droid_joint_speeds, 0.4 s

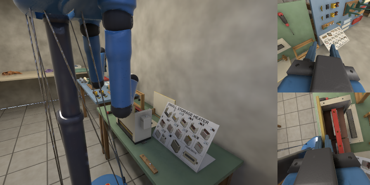R joints -52 -5 112 22 -78 -37, 279 166 296, 0 58 -81, 100 0 0, 12. L joints 63 6 132 0 -97 97, 288 624 465, 29 57 -77, 23 73 64, 46. Torso joints 844. Base. Camera -167 -781 708, 49 81 -32, 86 -52 0

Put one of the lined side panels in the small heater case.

[0.00, -0.03, -0.30, 0.03, 0.31, -0.13, 1.00, 0.00, 0.00, 0.00, 0.00, 0.00, 0.00, 0.51, 0.000, 0.000, 0.000, 0.000]
